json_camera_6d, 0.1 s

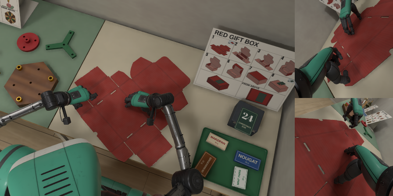R -42 53 1296, -4 37 93, -92 -37 11, 96, tips 16 -10 123, 21 106 124, 4 106 126, -13 107 122, -28 104 102. L -280 22 1286, 4 26 96, -86 50 -10, 26, tips 16 -19 106, 17 -75 108, 6 -43 74, -10 -40 66, -22 -39 60. Base. Camera 1226, 2 -40 -92
{"right": {"position": [-0.042, 0.053, 1.296], "rotation": [-0.382, 0.854, -0.354, -0.923, -0.369, 0.108], "gripper": 0.096, "thumb": [0.016, -0.010, 0.123], "index": [0.021, 0.106, 0.124], "middle": [0.004, 0.106, 0.126], "ring": [-0.013, 0.107, 0.122], "little": [-0.028, 0.104, 0.102]}, "left": {"position": [-0.280, 0.022, 1.286], "rotation": [0.505, 0.828, -0.245, -0.862, 0.497, -0.098], "gripper": 0.026, "thumb": [0.016, -0.019, 0.106], "index": [0.017, -0.075, 0.108], "middle": [0.006, -0.043, 0.074], "ring": [-0.010, -0.040, 0.066], "little": [-0.022, -0.039, 0.060]}, "base": [0.000, 0.000, 0.000]}

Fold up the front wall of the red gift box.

{"right": {"position": [-0.042, 0.056, 1.299], "rotation": [-0.384, 0.850, -0.361, -0.922, -0.371, 0.108], "gripper": 0.096, "thumb": [0.019, -0.008, 0.123], "index": [0.021, 0.106, 0.124], "middle": [0.004, 0.106, 0.126], "ring": [-0.013, 0.107, 0.122], "little": [-0.028, 0.104, 0.102]}, "left": {"position": [-0.300, -0.003, 1.301], "rotation": [0.388, 0.881, -0.272, -0.920, 0.390, -0.050], "gripper": 0.026, "thumb": [0.016, -0.018, 0.106], "index": [0.017, -0.075, 0.107], "middle": [0.006, -0.043, 0.074], "ring": [-0.010, -0.040, 0.065], "little": [-0.021, -0.039, 0.060]}, "base": [0.000, 0.000, 0.000]}
